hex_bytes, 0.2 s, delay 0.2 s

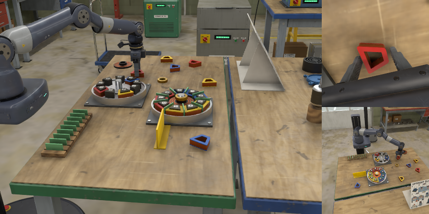R -136 620 1725, 1 100 0, 5 0 100, 66. Base. Camera 641, -1 43 90, 100 3 0

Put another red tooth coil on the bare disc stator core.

80080080080080080097B800800800
